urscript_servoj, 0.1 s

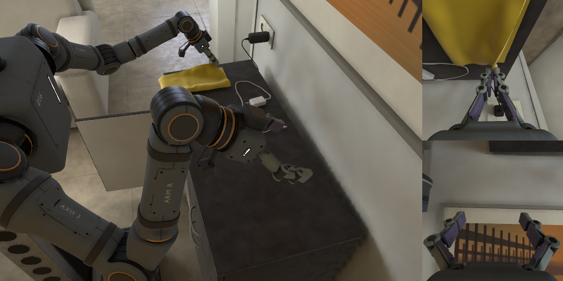R joints 47 29 119 30 -104 13, 598 -298 1265, 85 0 -53, -1 100 -1, 106. L joints 30 42 73 39 -74 -6, 635 514 942, 52 8 -85, -11 99 2, 3. Torso joints 724. Camera 388 -619 1671, 13 67 -73, 98 -21 -1
servoj([0.8282, 0.5070, 2.0696, 0.5174, -1.8207, 0.2353]) # right
rq_move(0) # right
servoj([0.5190, 0.7258, 1.2746, 0.6775, -1.2980, -0.0969]) # left
rq_move(249) # left
set_torso([0.724])

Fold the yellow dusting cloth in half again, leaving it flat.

servoj([0.8285, 0.5059, 2.0687, 0.5164, -1.8207, 0.2344]) # right
servoj([0.4986, 0.7730, 1.4155, 0.7125, -1.3976, -0.0134]) # left
rq_move(253) # left
